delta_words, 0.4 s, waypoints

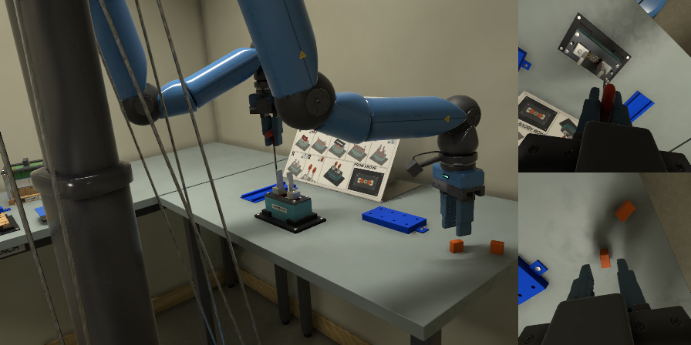R 359 381 823, 0 100 0, 24 0 -97, 34. L 14 229 1109, 0 100 0, -89 0 45, 16. Base. Camera 1238, -3 27 96, 99 10 0

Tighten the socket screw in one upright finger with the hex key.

R left 1 L up 7 cw 1 close 7 B500500500
